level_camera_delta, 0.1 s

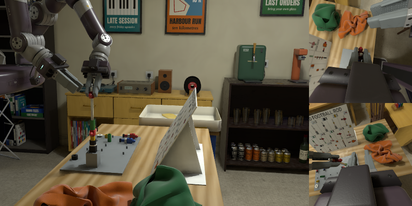R -250 150 981, 77 61 -17, -22 0 -98, 26. L -219 182 1075, -7 76 -64, -99 0 11, 17. Base. Camera 466, 0 20 98, 100 -2 0

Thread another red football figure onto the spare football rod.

R500500500500500500500 L500540500500500500493 B500500500
